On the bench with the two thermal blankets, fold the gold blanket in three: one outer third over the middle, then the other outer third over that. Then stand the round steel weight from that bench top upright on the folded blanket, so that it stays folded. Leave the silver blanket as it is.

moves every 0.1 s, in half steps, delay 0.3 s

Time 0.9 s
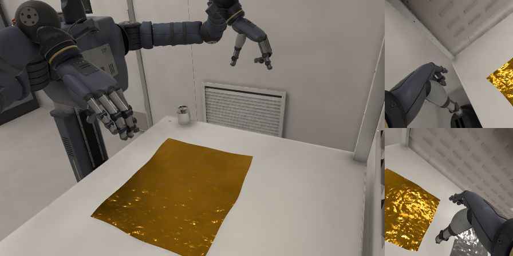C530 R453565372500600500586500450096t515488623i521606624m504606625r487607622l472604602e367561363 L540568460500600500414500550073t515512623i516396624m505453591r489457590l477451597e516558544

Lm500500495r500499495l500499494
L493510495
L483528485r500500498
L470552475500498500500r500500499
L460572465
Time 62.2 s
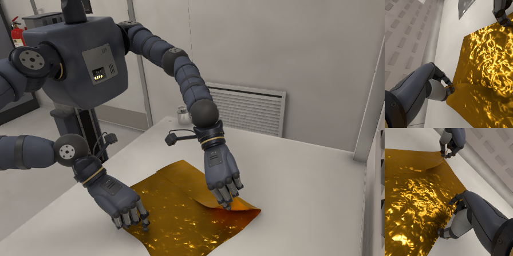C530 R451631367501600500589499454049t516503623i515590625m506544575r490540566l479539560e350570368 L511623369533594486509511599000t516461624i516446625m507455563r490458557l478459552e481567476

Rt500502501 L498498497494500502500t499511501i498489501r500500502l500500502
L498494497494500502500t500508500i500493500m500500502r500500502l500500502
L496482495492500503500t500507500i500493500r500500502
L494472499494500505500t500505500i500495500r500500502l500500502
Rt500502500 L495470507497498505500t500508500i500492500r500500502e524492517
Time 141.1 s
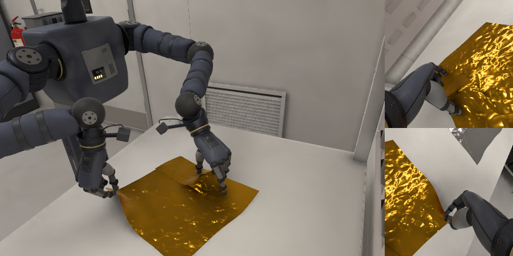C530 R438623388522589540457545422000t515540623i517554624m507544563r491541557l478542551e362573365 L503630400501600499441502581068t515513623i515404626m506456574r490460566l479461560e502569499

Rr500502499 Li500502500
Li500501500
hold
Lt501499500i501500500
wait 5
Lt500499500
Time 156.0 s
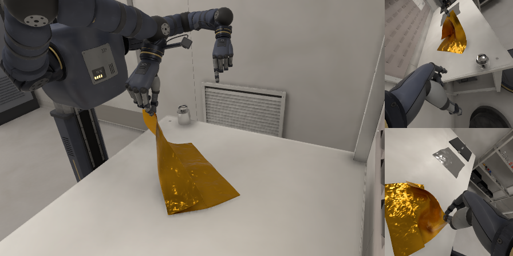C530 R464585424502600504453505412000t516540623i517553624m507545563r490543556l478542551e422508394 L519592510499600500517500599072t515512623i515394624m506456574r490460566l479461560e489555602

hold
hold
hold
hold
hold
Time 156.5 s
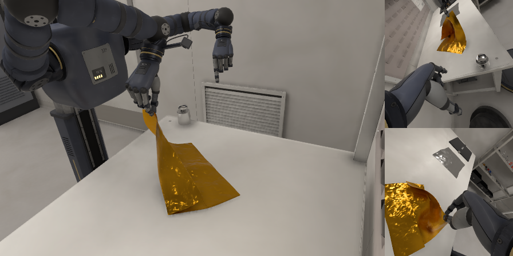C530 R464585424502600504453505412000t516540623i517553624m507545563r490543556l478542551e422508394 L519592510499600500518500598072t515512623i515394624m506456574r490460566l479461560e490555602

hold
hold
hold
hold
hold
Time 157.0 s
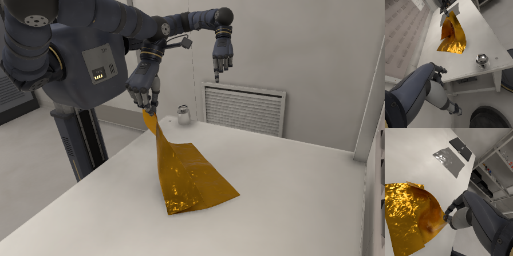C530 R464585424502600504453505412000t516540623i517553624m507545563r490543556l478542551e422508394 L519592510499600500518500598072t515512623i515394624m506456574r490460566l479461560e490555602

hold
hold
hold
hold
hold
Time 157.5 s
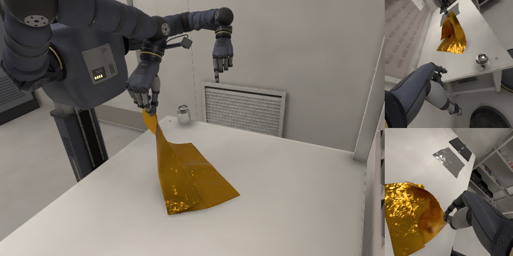C530 R464585424502600504453505412000t516540623i517553624m507545563r490543556l478542551e422508394 L519592510499600500518500598072t515512623i515394624m506456574r490460566l479461560e490555602

hold
hold
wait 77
L498498478497500500500t501499501i500501501
L497496454494502502500t501497501i500504501
L494494425491506505500t500497501
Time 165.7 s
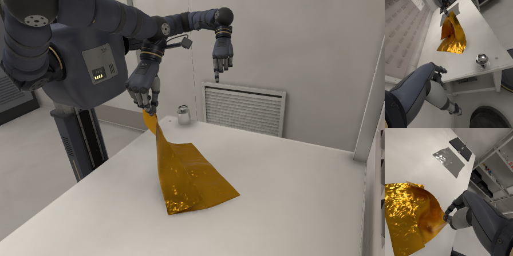C530 R464585424502600504453505412000t516540623i517553624m507545563r490543556l478542551e422508394 L519592510499600500518500598072t515512623i515394624m506456574r490460566l479461560e490555602

L494492405489508506500t500496501i500505501
L494490395487508506500t500496501i500503501
R500500500 L491490392487506506500t500494501i500505501e549508430
L491490392487506506500t500491502i500510502m500500499r500500499l500500499e548504422
L491490392487508506500t500498500i500503500m500501500r500499500l501500500e542506424
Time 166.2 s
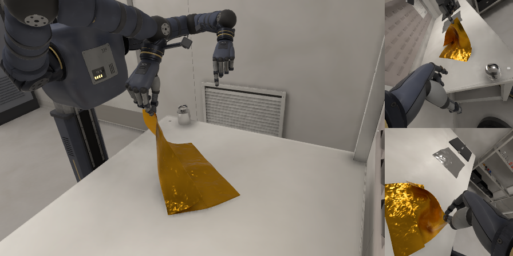C530 R464585424502600504453505412000t516540623i517553624m507545563r490543556l478542551e422508394 L518590490495600492523509597064t515507624i515400625m506456574r490460566l479461560e500557589

L491492392485508507500t500498499i500502499r500500501e538510416
L491494392485508507500t500496499i500500499m500500501r500500501e533514416
L488496392485506507500t500498499i500503499e527516415
L485500394486506508500t500496500i500505500e522518411
L481508395485508510500t500495500i500505500e514528412
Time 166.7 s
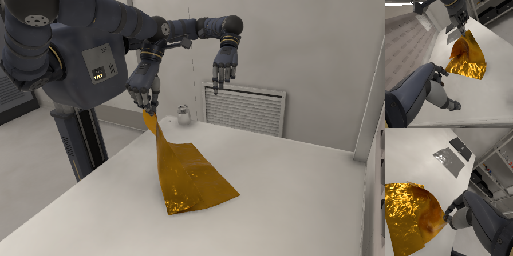C530 R464585424502600504453505412000t516540623i517553624m507545563r490543556l478542551e423508394 L515588461488597481529522593053t515500625i515407625m506457574r490460566l479461560e511559567

L478512395485508510500t500493501i500506501m500500499r500500499e509530411
L476518396485508510500t501483500i501517500m500500497r500500497l500500498e502536412
L473524399484508512500t500497500i500505500m499500500r500500499l499500500e496538408
L469528400484508512500t499499499m500500501r500500501
L467532401484508512500t500498499i500504499m500500501r500500501
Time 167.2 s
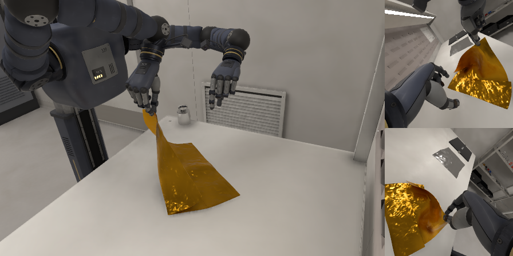C530 R464585424502600504453505412000t516540623i517553624m507545563r490543556l478542551e423508394 L509590432478593470533536587038t515490625i516418626m506456573r490460565l479461559e515566543

L467532406486508514500t500488499i500514498m500500497r500499498l501499498
L469532412487508513500t500496500i499502500m500500501r500500501l501500500
L473528427487506510500m500500501r500500501e470528430
L475526443492504506500
L476524457495502504500
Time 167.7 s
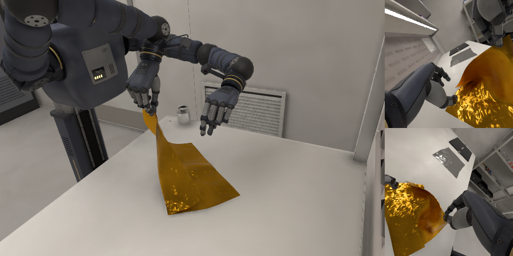C530 R464585424502600504453505412000t516540623i517553624m507545563r490543556l478542551e422508394 L500598406463584461534551579023t515480624i515429625m506457572r490459565l479461558e509578518

L473526463497500502500
L472526468
L475524474
L483516485
hold
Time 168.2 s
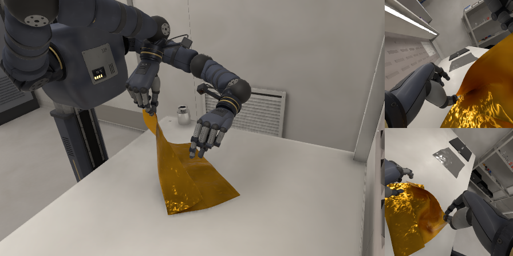C530 R464585424502600504453505412000t516540623i517553624m507545563r490543556l478542551e423508394 L493605394459581458533556576029t515483624i515423625m506456574r490460566l479461559e502583507

hold
hold
hold
L492510499498500501500t500499500i500501500
L483520498t501493499i501507499m500500499r500500499
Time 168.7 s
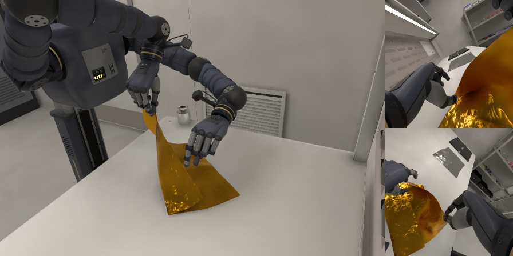C530 R464585424502600504453505412000t516540623i517553624m507545563r490543556l478542551e422508394 L491607392459581458533556576029t515483624i515423625m506456574r490460566l479461559e501584505

L479528499t500497500i500504500m500500501r499500500
L477526500t500494499i500506499m500500499r500500499
L479526499t501484497i502515497m500500498r500500498l500499498
L482524499t500499500i500501500m500500501r500500501l500499500
L487514500t501490498i501511498m500500499r500500499l500500499
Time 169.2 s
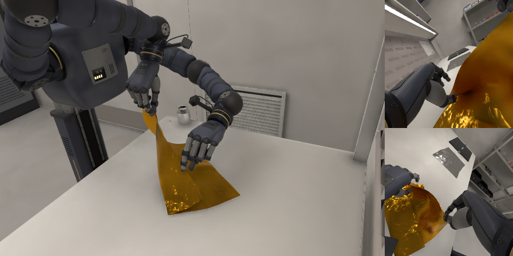C530 R464585424502600504453505412000t516540623i517553624m507545563r490543556l478542551e422508394 L487612392459581458533556576022t515479624i515428625m506457574r490460566l479461559e500588506

L496504501t499507502i499494502m500500502r500500501l500500501
Lm500500501
L500500500498500501500t499502502i499498502r500500501
Lt500496500i500504500
Lt500494500i500506500
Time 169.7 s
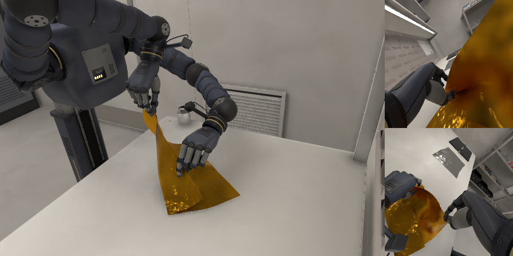C530 R464585424502600504453505412000t516540623i517553624m507545563r490543556l478542551e422508394 L484615392459581458533556576015t515474624i516432625m506457574r490460565l478461559e499590506

Lt500494500i500506500
Li500505500
Lt500496500i500506500
Lt500496500i501506500
Lt500495500i501506500
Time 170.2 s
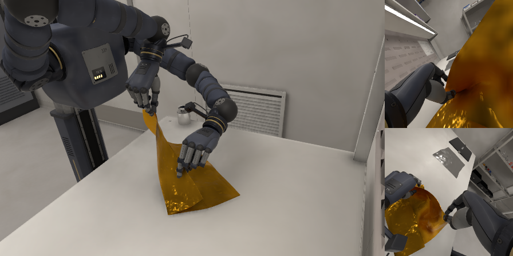C530 R464585424502600504453505412000t516540623i517553624m507545563r490543556l478542551e422508394 L484615392458580457533557575005t515468624i516439626m506457574r490460566l478461559e498590506

Lt500495500i501507500
Lt500495500i501506499
Lt500495500i501507498
Lt500493499
Lt500489497i501510497m500500499
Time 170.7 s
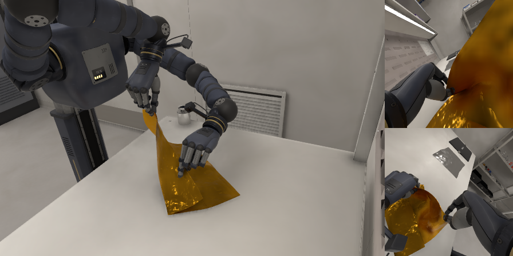C530 R464585424502600504453505412000t516540623i517553624m507545563r490543556l478542551e422508394 L484615392458580457533557575000t515463625i517447626m506457574r490460566l478461559e498590506

Lt502476490i504523490m500500497r500500498l501500498
Lt504464482i507534481r500500497
Lt505462480i508537478m500500497r500500497l501500497
Lm500500497r500500497
Lm500500497r500500497l500500498
R501506507500500497500 L500492503m500500497r500500497l500500498
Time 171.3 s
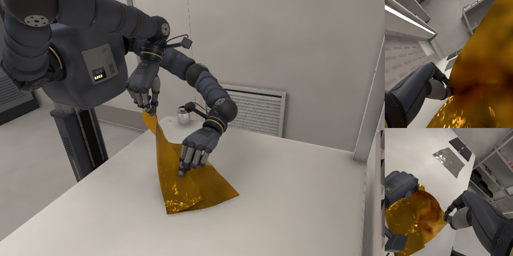C530 R464585424502600504453505412000t516540623i517553624m507545563r490543556l478542551e422508394 L484615392458580457533557575000t515462625i517448626m506457571r490460563l479460557e498590506

R499520521498498491500 L502478506497500500500m500500497r500500497l500499498e512488508
R496530534496496488500 L503464508494502502500m500500497r500499497l500499498
R498534540496496485500 L503458510495504504500m500500497l500499498
R501536540496496485500 L503458510495504504500m500500497r500499498l500499498
R501538540496498485500 L506458511495502504500m500499498l500499498
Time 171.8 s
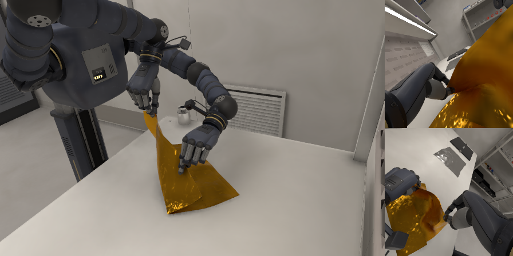C530 R464588427506600504454506411000t516540623i517553624m507545563r490543556l478542551e424508395 L485612392458580456533558575000t515462625i517448626m506457567r490460559l479460554e499589507

R510536538497498487500 L513470513495502504500r500499499
R523532535498498491500 L524484517495502504500m500499499
R531528529 L532500518r499499499
R534524524500500497500 L535510515r499499499
R528516516 L527512512
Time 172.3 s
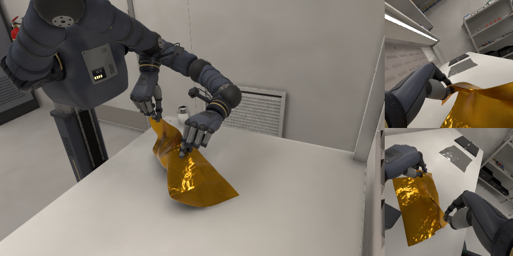C530 R467598438519598500457508410000t516540623i517553624m507545563r490543556l478542551e434511404 L488602396454576453532563571000t515462625i517448626m506456563r490458557l478458551e502587510

R515506506 L512506506
hold
hold
R498500501
hold
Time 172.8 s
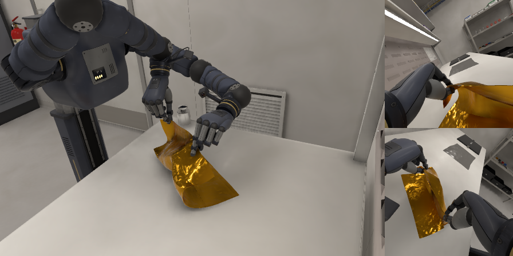C530 R473602442520598500457509410000t516540623i517553624m507545563r490543556l478542551e438514408 L493604398454575453532563570000t515462625i517448626m506455563r490458556l478458551e502588511

hold
hold
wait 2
R503502500 L501502502
R513514507500498500500e510504513 L512512506499500498500
R526526513503496500500 L526524513498498497500
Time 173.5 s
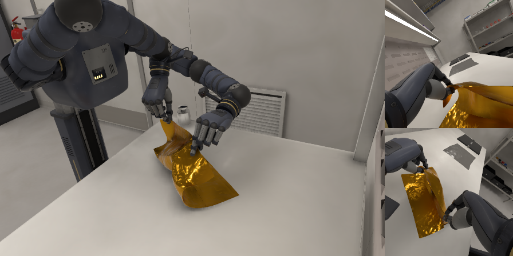C530 R473602442520598500458509410000t516540623i517553624m507545563r490543556l478542551e438514408 L493604398454575453532563570000t515462625i517448626m506455563r490458556l478458551e502588511

R535534518503496500500 L532532515496496498500e500510513
R536536517502496499500 L535536515496496498500
R531534514502496499500e526540510 L530536512
R524532511e523552497 L523532510499498498500
R520534509e521560491 L518530506
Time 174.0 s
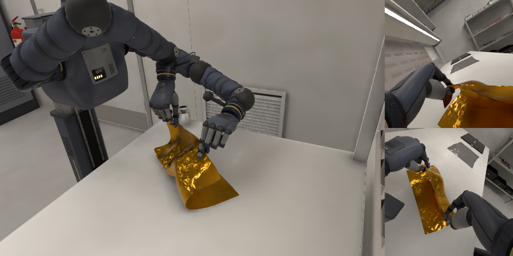C530 R480609445520598502460510409000t516540623i517553624m507545563r490543556l478542551e443519412 L499610401456575451532564569000t515462625i517448626m506455563r490458556l478458551e502590513

R520534509e520560497 L519532508
R520532509e516556495 L519530508
R517530509e514552499 L518528506
R509520505e508534497 L510516503
L501506502
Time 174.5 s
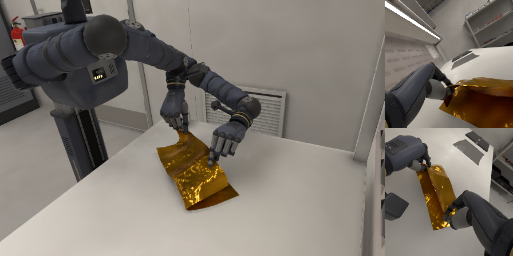C530 R485616448520598503461511409000t516540623i517553624m507545563r490543556l478542551e448531411 L505618403457575450532565569000t515462625i517448626m506455563r490458556l478458551e500592512

hold
hold
hold
hold
hold
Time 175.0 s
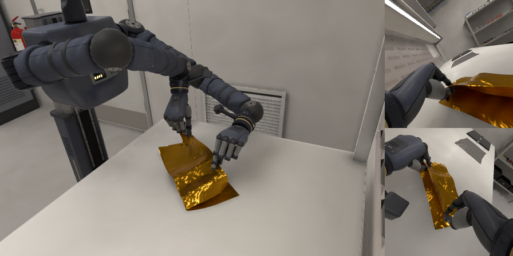C530 R487620448520598503461511409000t516540623i517553624m507545563r490543556l478542551e450538410 L506621404457575450532565569000t515462625i517448626m506455563r490458556l478458551e499593511

hold
Rt503528487i505474486m500500501r500499501l500500501
Rt501515494i502487494m500499505r500500503l501498504
Rt500499500i500501500m500499509r500498508l501497507
Rt500495501i499506501m500499509r500498508l500499504
Rt500495501i499506501l500500502
Rr500499503l500500502
Rt500494500i499506500m500500502
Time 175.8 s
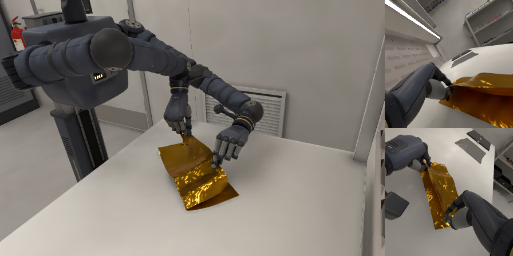C530 R487620448520598503461511409000t515539624i516554624m507544568r490542560l479540555e450538410 L506621404457575450532565569000t515462625i517448626m506455563r490458556l478458551e499593511

hold
Rl501500501
Ri500501500
R501496502t500496500i500504500
R504492502t500499500i500501500l500500501e500508497
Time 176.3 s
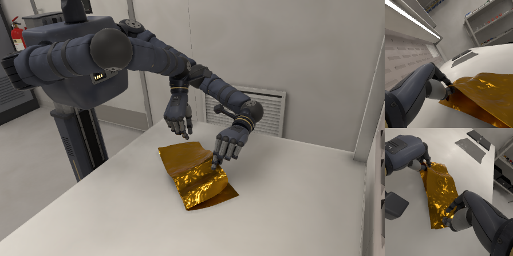C530 R487620448520598503461511409007t515531624i515563625m507544575r490540566l478539558e450538410 L506621404457575450532565569000t515462625i517448626m506455563r490458556l478458551e499593511

R507486502t500493500i500507500e499514493
R508484504t500498500i500503500e500510497
R508472504t500493500i500507500e499498498
R505458503t500499500i500502500
R503446500t500493500i500506500
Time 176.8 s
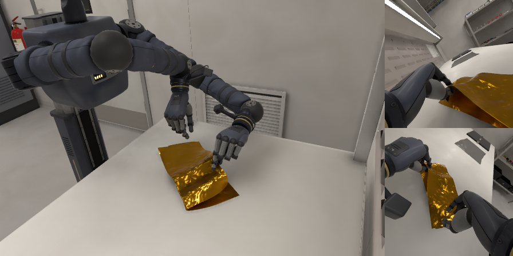C530 R488618449520598503461511409015t515526624i515568625m507544575r490540566l479539560e450540410 L506621404457575450532565569000t515462625i517448626m506455563r490458556l478458551e499593511

R498442497t500499500i499501500
R489444486500498503500t500491500i499508500e481452489 L502504499499500498500
R475450471499496506500t500498500i500503500e471440482 L504508499
R458454454498494507500t500491500i500508500e459446464 L506512501496502498500
R443458438497492510500t500498500i500503500e448460444 L507514502
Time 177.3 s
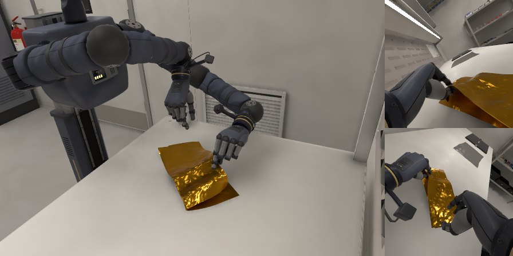C530 R489607449520598503461511409023t515521624i515573625m507544575r490540566l479539560e448535409 L506621404457575450532565569000t515462625i517448626m506455563r490458556l478458551e499593511

R437462427497488510500t500492500i500507500e436460436 L507514502496502498500
R434468423497488510500t500497500i500502500e427444446 L507514502
R437474420497486510500t500492500i500507500e419442452 L504510502499500498500
R440478418498484507500i500504500 L501504502
R442484414498482507500t500493500i500507500
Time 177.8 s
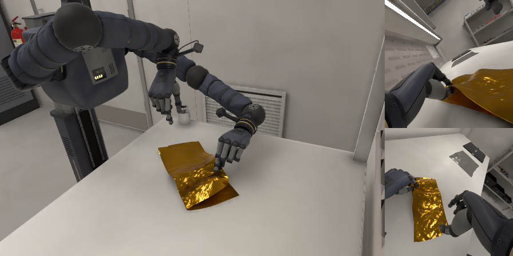C530 R475594434513599503468507405037t515511624i515583625m507544575r490540566l479539560e432518395 L508624404458574448534566567000t515462625i517448626m506455563r490458556l478458551e498593508

R442490408497482505500t500494500i500506500
R444496407497480505500t500493500i500508500
R445496408497480505500t500494500i500506500e393514445
R446494410497480505500t500493500i500507500e389520453
R446494410497480505500t500494500i500505500e381528456
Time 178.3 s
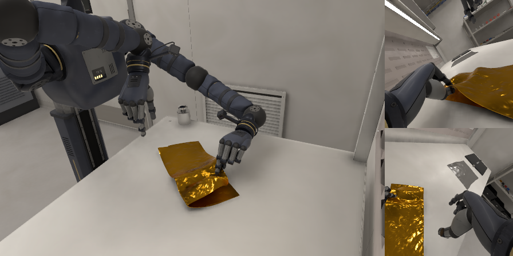C530 R460590413507600502481504402049t515503624i515591625m507544575r490540566l479539560e412515382 L509625404458574448534566567000t515462625i517448626m506455563r490458556l478458551e498593508

R448496411497480505500t501493499i501506499
R449496416497482505500t500497500i500501500
R458496431497486505500t500495499i500504499
R470496452497490502500t500497499
R485498474498494501500
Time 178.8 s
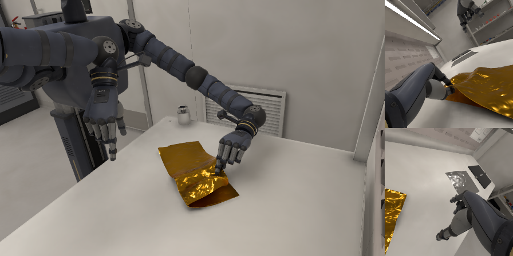C530 R446589389502600501500501400065t515492624i515602625m507544575r490540566l479539560e381522369 L509625404458574448534566567000t515462625i517448626m506455563r490458556l478458551e498593508

hold
hold
hold
hold
hold
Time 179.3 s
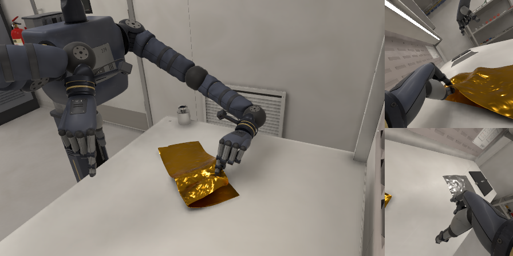C530 R439588378500600500508500400071t515488623i515604624m507544575r490540566l479539560e365530366 L509625404458574448534566567000t515462625i517448626m506455563r490458556l478458551e498593508

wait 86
L496494508
L490490516
L487494523
L489500524
L492506522
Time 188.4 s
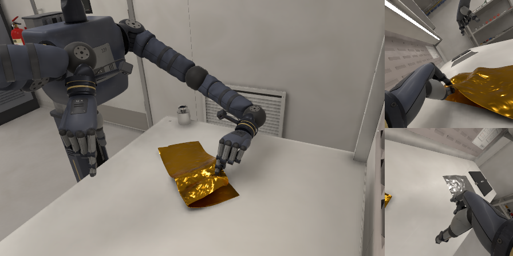C530 R439588378500600500508500400071t515488623i515604624m507544575r490540566l479539560e366530366 L508624405458574448534566567000t515462625i517448626m506455563r490458556l478458551e499594511

L492512519
L492514516
L496516514
L497510510
hold
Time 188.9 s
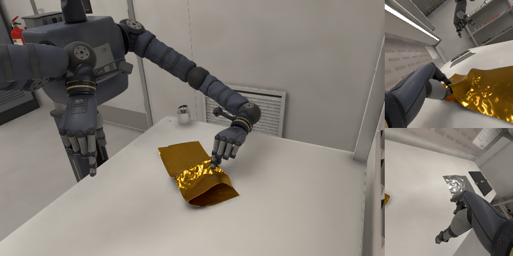C530 R439588378500600500508500400071t515488623i515604624m507544575r490540566l479539560e366530366 L505626411458574448534566567000t515462625i517448626m506455563r490458556l478458551e499598519

L500500500
hold
hold
hold
hold
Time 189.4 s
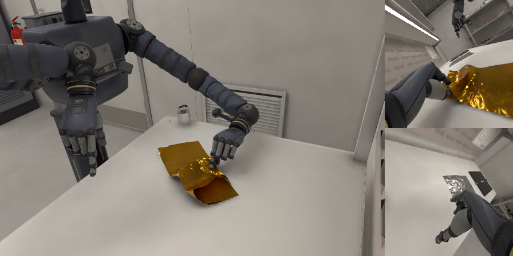C530 R439588378500600500508500400071t515488623i515604624m507544575r490540566l479539560e366530366 L505627412458574448534566567000t515462625i517448626m506455563r490458556l478458551e499599520

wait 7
L504500492
L508502481
L510502477
L508502478
L509500480
L508500478
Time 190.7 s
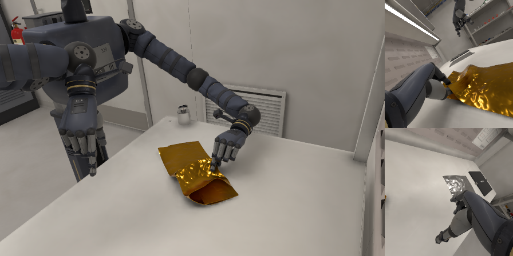C530 R439588378500600500508500400071t515488623i515604624m507544575r490540566l479539560e366530366 L506628409458574448534566567000t515462625i517448626m506455563r490458556l478458551e498597515

L509500480
L508502481
L506500488
hold
hold
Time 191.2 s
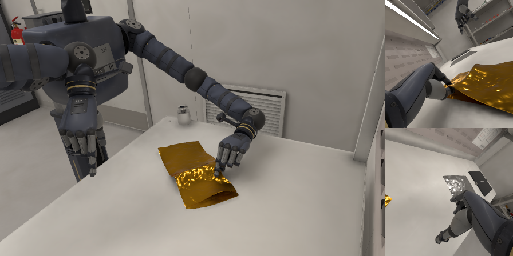C530 R439588378500600500508500400071t515488623i515604624m507544575r490540566l479539560e366530366 L508628404458574448534566567000t515462625i517448626m506455563r490458556l478458551e497595508

hold
L500500500
hold
hold
hold
hold
